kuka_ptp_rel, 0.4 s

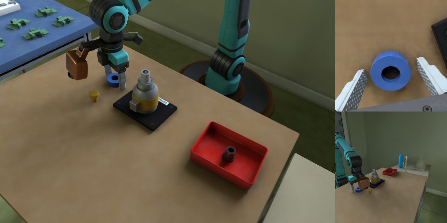R joints 14 6 108 0 66 0, 673 -155 16, 0 0 -100, 25 97 0, 79. Camera 1126 356 563, -59 -38 -72, -60 80 7

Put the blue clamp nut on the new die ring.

PTP_REL {A1 0.01, A2 -0.01, A3 0.03, A4 0.02, A5 0.06, A6 -0.01}
GRIP(37.1)
